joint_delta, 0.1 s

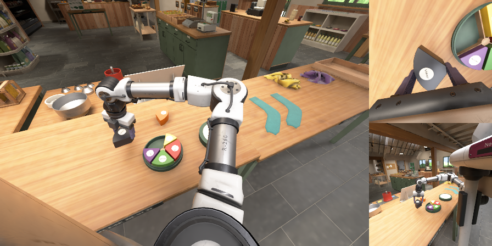R joints 0 104 -89 107 -78 80 104, 521 416 116, 0 13 -99, 5 -99 -13, 72. Torso joints 640. Base. Head 21 45. Camera 246 29 574, 66 25 -71, 36 -93 0

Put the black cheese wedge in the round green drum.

R593513508568494480597491 B500500500
